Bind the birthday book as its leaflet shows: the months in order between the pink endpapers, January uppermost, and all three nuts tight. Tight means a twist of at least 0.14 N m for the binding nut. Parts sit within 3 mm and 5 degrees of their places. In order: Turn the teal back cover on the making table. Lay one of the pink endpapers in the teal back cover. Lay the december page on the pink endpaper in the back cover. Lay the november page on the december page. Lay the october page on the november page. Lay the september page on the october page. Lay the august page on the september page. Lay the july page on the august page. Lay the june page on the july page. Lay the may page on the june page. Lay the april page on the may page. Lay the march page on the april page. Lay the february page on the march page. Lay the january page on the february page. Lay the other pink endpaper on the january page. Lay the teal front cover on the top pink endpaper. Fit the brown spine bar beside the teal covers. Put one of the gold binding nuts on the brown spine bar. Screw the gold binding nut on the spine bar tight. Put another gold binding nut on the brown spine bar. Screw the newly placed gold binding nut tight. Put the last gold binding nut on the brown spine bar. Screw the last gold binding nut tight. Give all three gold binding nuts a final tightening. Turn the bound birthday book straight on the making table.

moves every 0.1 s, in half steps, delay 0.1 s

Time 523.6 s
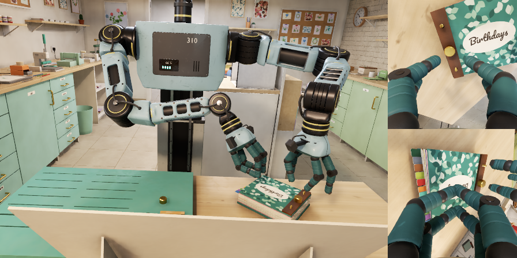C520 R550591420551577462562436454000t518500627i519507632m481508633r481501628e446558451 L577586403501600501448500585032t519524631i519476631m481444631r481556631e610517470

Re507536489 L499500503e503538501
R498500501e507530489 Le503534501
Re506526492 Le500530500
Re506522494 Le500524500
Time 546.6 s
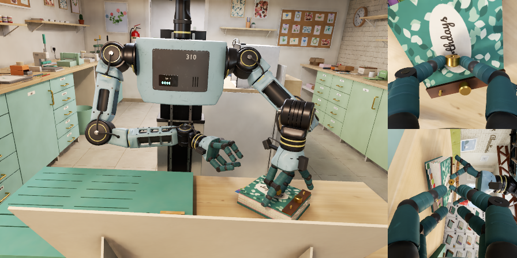C520 R537594440573512433511401493013t518486631i519515631m481515631r481486631e420587474 L565598404500600499586500551017t519517631i519484632m481414620r481586620e594564470

Le511484496
L499494503497502499500
L497494503495504497500e515484502
L497494503492506496500
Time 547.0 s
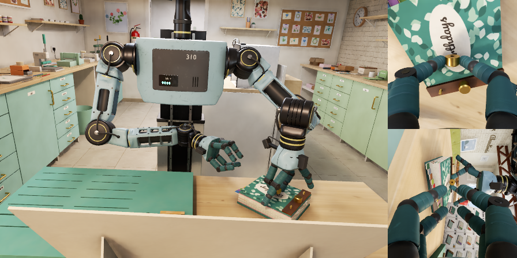C520 R537594440573512433510401493013t518486631i519515631m481515631r481486631e420587474 L565597404501600499586500551017t519516631i519484632m481414620r481586620e596563470

L497494503487508493500
L497492503485510492500
L495492506480514489500
L493492504478516490500
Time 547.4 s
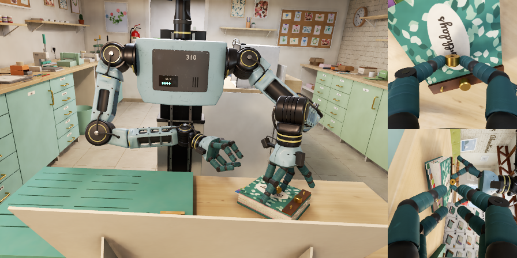C520 R537594440573512433511401493013t518486631i519515631m481515631r481486631e420587474 L565596404504600493588500547017t519516631i519484632m481414620r481586620e598562472

L495492506476518489500
L495492504474520489500
L495492506469522489500
L494492506467522489500
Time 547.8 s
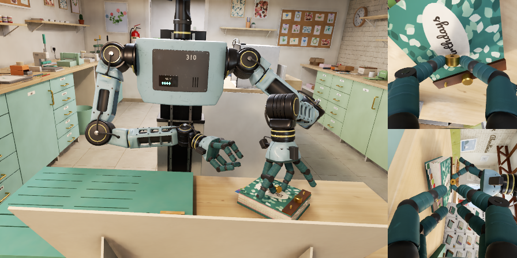C520 R537594440573512433510401493013t518486631i519515631m481515631r481486631e420587474 L564595404510597477593500537017t519516631i519484632m481414620r481586620e601560476

L494492508465522490500e524486549
L494494508466522492500
L495496510466524492500
L495496510466524492500
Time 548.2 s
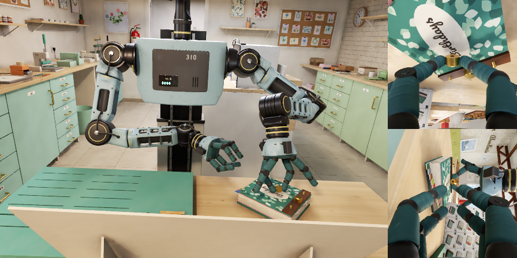C520 R537594440573512433510401493013t518486631i519515631m481515631r481486631e420587474 L564594404511590457597500525017t519516631i519484632m481414620r481586620e605557484

L494496508465524494500
L494496508465522496500
L494498508468522497500
L494498508470520497500e521450542
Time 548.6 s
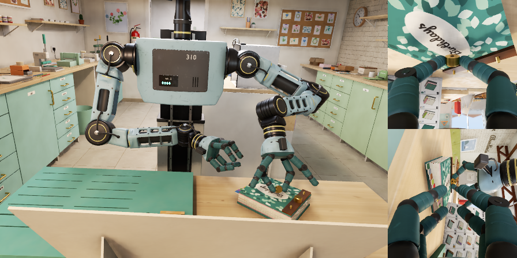C520 R537594440573512433510401493013t518486631i519515631m481515631r481486631e420587474 L563593405507579439599500512017t519516631i519484632m481414620r481586620e611550493

L494498508472520498500e513468542
L492498507475520500500e489526564
L492498507477516501500e452594595
L498498507479512500500e412640613
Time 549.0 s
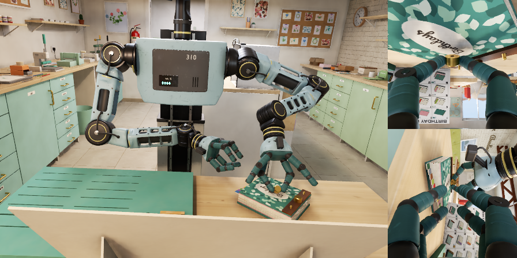C520 R537594440573512433511401493013t518486631i519515631m481515631r481486631e420587474 L562593405500569427600501500017t519516631i519484631m481414620r481586620e613545500

L506500506483506499500e400632602
L506502506489504497500e420590571
L503502503493502498500
hold
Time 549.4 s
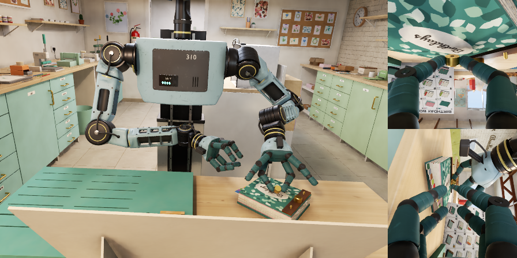C520 R537594441573512433511401493013t518486631i519515631m481515631r481486631e420587474 L562593406496562422600500495017t519516631i519484631m481414620r481586620e600565516

hold
hold
hold
L497502503
L496504501
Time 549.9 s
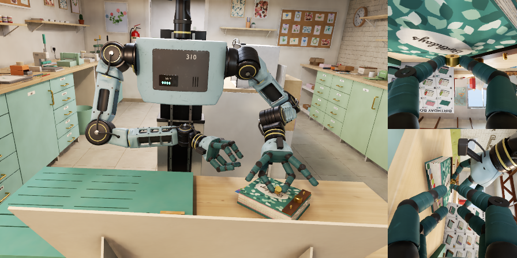C520 R537594440573512433511401493013t518486631i519515631m481515631r481486631e420587474 L563593406496561421600500495017t519516631i519484631m481414620r481586620e597567518

L496506501
L498504501e491508505
hold
L499502503
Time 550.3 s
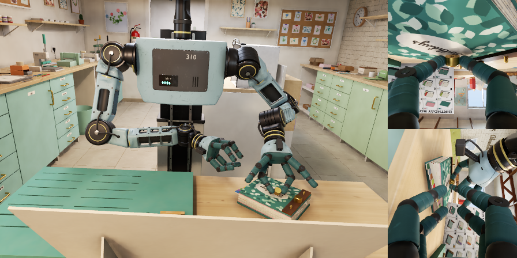C520 R537594440573512433511401493013t518486631i519515631m481515631r481486631e420587474 L563594406496561421600500495016t519516631i519484631m481414620r481586620e596567518

hold
hold
hold
Lt499498501
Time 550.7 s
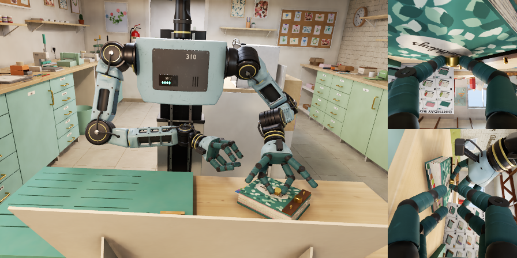C520 R537594440573512433511401493013t518486631i519515631m481515631r481486631e420587474 L563595406496561421600500495016t519516631i519484631m481414620r481586620e595568519

Lt500505500i500498499
Lt500503499
Lt501503499
Lt501503499i500497500
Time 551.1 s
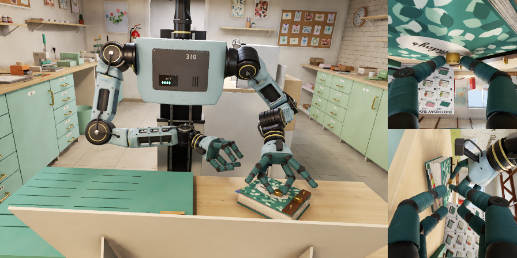C520 R537594440573512433511401493013t518486631i519515631m481515631r481486631e420587474 L563595406496561421600500495020t519519630i519483631m481414620r481586620e595568519

L498498501t501504499i500496501
Lt501504500i500495501
Lt500507501i500495501
Lt499509502i500495501
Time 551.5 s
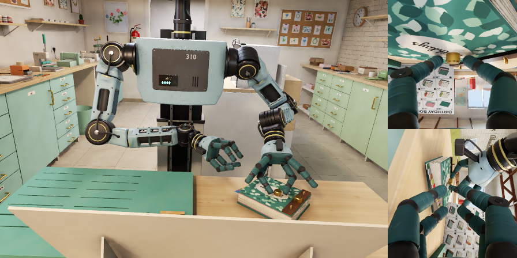C520 R537594440573512433511401493013t518486631i519515631m481515631r481486631e420587474 L563595406496561421600500495026t520522629i519480631m481414620r481586620e595568518

Lt498509502i500496500
Li500496500
Lt499499500
Lt501495499i500497500
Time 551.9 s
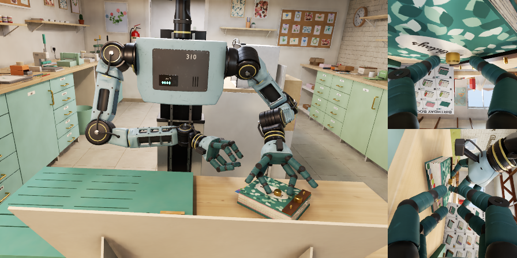C520 R537594440573512433511401493013t518486631i519515631m481515631r481486631e420587474 L563595406496561421600500495040t518532632i519475631m481414620r481586620e596568518

Lt501494499
hold
Li500500501
L498496501i500501501
L498492501i500502501
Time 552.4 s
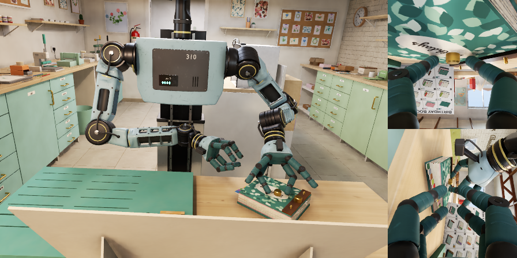C520 R537594440573512433511401493013t518486631i519515631m481515631r481486631e420587474 L563595406496561421600500495036t519526631i519474631m481414620r481586620e596568518

Li500503500
L498494501502498499500i500501499
L498494501506494500500i500500499
L498494501512490498500
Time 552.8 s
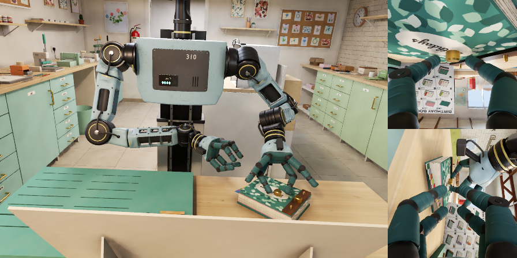C520 R537594440573512433511401493013t518486631i519515631m481515631r481486631e420587474 L563594406496562421600500495033t519525631i519476632m481414620r481586620e596568518

L498496501516486499500i500499500
L499496498521482500500
L499498496523480501500
L499498496526478502500
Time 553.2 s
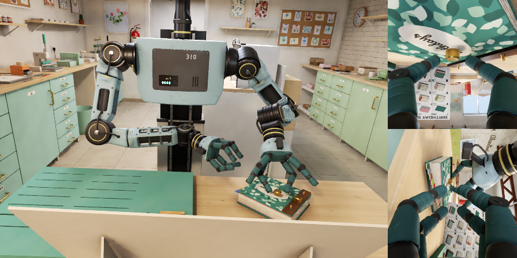C520 R537594440573512433511401493013t518486631i519515631m481515631r481486631e420587474 L563593405502568426600500502034t519525631i519475631m481414620r481586620e595570513

L499498496528476504500
L499496496530474503500e487518418
L499496496533472504500e494508412
L501496496535472506500e501496410
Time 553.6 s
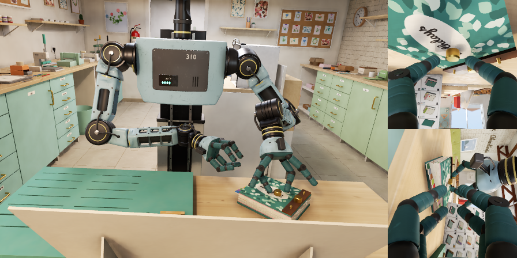C520 R537594440573513433511401493013t518486631i519515631m481515631r481486631e420587474 L563594405510578439599500516034t519525631i519475631m481414620r481586620e593574502

L503498497536470508500e503488415
L503500497535470510500e503482422
L503500497533470513500e501480429
L503502497533470513500e501480435
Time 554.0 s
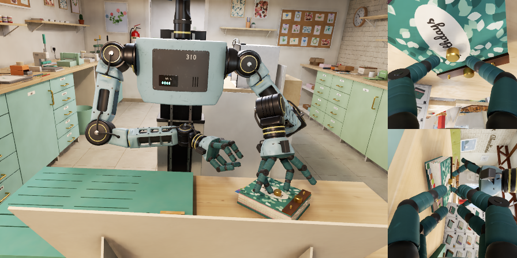C520 R537594440573512433511401493013t518486631i519515631m481515631r481486631e420587474 L564594404515589457595500532034t519525631i519475631m481414620r481586620e593573488

L503502497532472515500e501480441
L505502496530472516500e501478449
L504502499528474516500e501478458
L504502499526476515500e504476465
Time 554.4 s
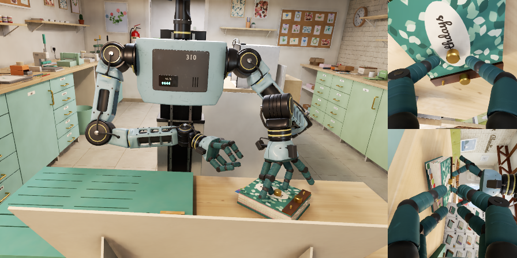C520 R537594440573512433511401493013t518486631i519515631m481515631r481486631e420587474 L565595404513597477588500548034t519525631i519475631m481414620r481586620e594570478

L503502501523478514500e508476470
L504502501521480512500e509476476
L503502501516482512500
L503502501514484510500
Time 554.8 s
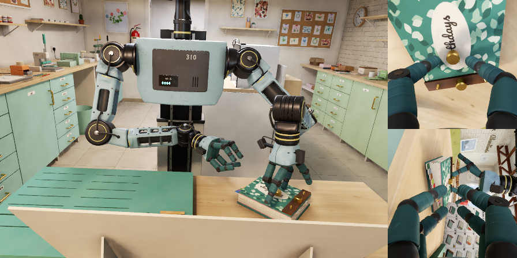C520 R537594440573512433510401493013t518486631i519515631m481515631r481486631e420587474 L565596404507599492581499559034t519525631i519475631m481414620r481586620e595566472

L499504503509490510500
L499504503506492506500
hold
hold
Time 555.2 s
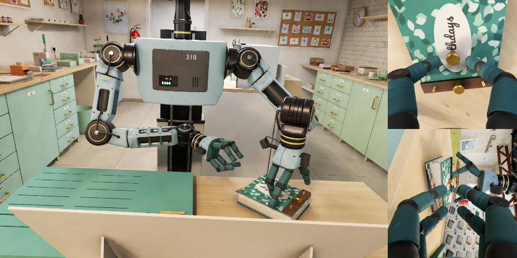C520 R537594440573512433511401493013t518486631i519515631m481515631r481486631e420587474 L566597404501600499576500565034t519525631i519475631m481414620r481586620e594565471

hold
L498500501
L500502500
L498504501
L499504503
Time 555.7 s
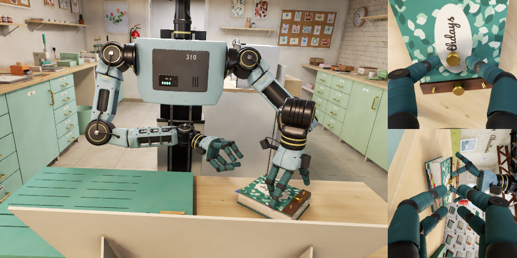C520 R537594440573512433511401493013t518486631i519515631m481515631r481486631e420587474 L566597404501600500575500566034t519525631i519475631m481414620r481586620e594565471

hold
L499500503
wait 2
L500500500
L500502500
hold
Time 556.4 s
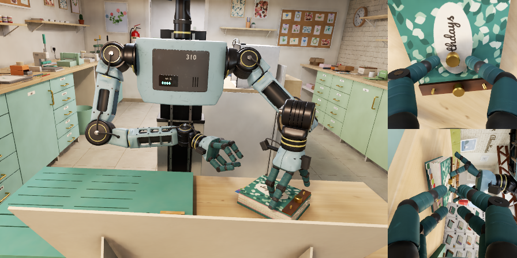C520 R537594440573512433511401493013t518486631i519515631m481515631r481486631e420587474 L566598404501600500575500566034t519525631i519475631m481414620r481586620e594566471

L499502503i500499500
hold
Li500498500
Li500499500
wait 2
Lt500497501
hold
Lt499497501
Lt499497501
hold
Lt499497501
Lt500495500
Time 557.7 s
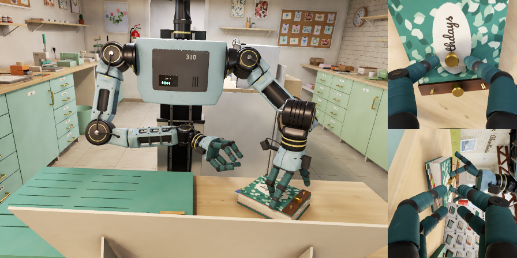C520 R537594441573512433510401493013t518486631i519515631m481515631r481486631e420587474 L566598404501600500575499566033t518523633i519474631m481414620r481586620e594565471

hold
Lt500495499
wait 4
L496500501
hold
Lt500497500
L498500501t500497500
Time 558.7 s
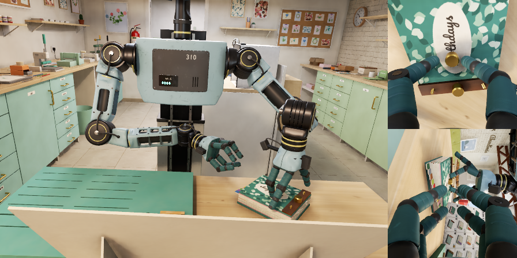C520 R537594440573512433511401493013t518486631i519515631m481515631r481486631e420587474 L566598404501600500575499566029t518519632i519474631m481414620r481586620e594565471

Lt500497500
Lt500497500
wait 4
Lt499499500i500503501
Lt499500500i500502501
Lt500502500
Lt500503500i500503500
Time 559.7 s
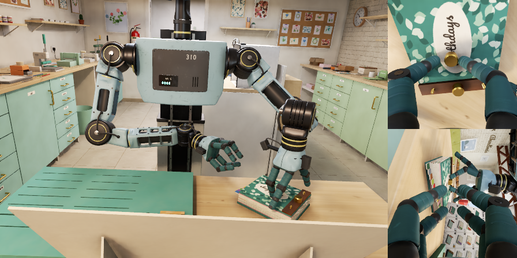C520 R537594440573512433510401493013t518486631i519515631m481515631r481486631e420587474 L566598404501600500575500566024t518517632i519476632m481414620r481586620e594565471

Lt501505500i500503500
Lt501505500i500503500
Li500503500
Lt501501501
Lt500498501
Lt499497501
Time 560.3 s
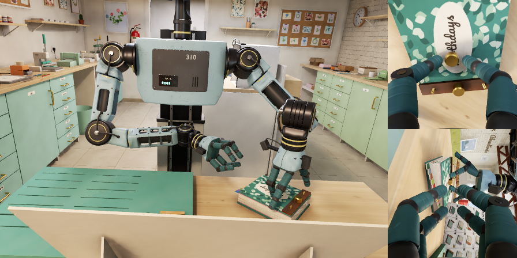C520 R537594440573512433510401493013t518486631i519515631m481515631r481486631e420587474 L566598404500600500575500566026t519521632i519479632m481414620r481586620e594565471

Lt498496501
Lt498495500
Lt498494499
Lt499496498
